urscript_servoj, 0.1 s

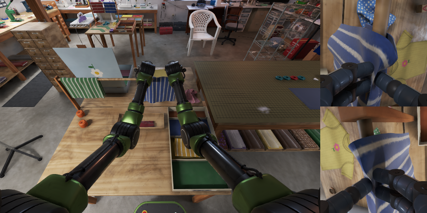R joints -14 49 67 -20 -51 -160, 866 -79 351, 47 -2 -88, -88 5 -47, 0, tips 0 -10 144, 12 7 146, -12 8 146. L joints -14 49 67 -21 -51 -160, 864 76 352, 47 3 -88, 88 5 47, 0, tips 0 9 143, 12 -8 145, -12 -8 146. Torso joints 677. Base. Head 0 48. Camera 116 0 881, 67 0 -75, 0 -100 0
servoj([-0.2404, 0.8560, 1.1704, -0.3523, -0.8853, -2.7985]) # right
rq_move(255) # right
set_thumb([0.000, -0.010, 0.144]) # right
set_index([0.012, 0.007, 0.146]) # right
set_middle([-0.012, 0.008, 0.146]) # right
servoj([-0.2458, 0.8530, 1.1777, -0.3599, -0.8882, -2.7960]) # left
rq_move(255) # left
set_thumb([0.000, 0.009, 0.143]) # left
set_index([0.012, -0.008, 0.145]) # left
set_middle([-0.012, -0.008, 0.146]) # left
set_torso([0.677])
set_base([0.000, 0.000, 0.0000])
set_head([-0.0014, 0.8366])

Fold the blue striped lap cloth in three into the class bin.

servoj([-0.2411, 0.8534, 1.1811, -0.3512, -0.8928, -2.8008]) # right
rq_move(254) # right
set_thumb([0.000, -0.008, 0.143]) # right
set_index([0.012, 0.004, 0.144]) # right
set_middle([-0.012, 0.005, 0.145]) # right
servoj([-0.2481, 0.8518, 1.1864, -0.3604, -0.8962, -2.7969]) # left
set_thumb([0.000, 0.007, 0.142]) # left
set_index([0.012, -0.007, 0.145]) # left
set_middle([-0.012, -0.007, 0.145]) # left
set_base([0.000, 0.000, 0.0003])
set_head([-0.0044, 0.8369])
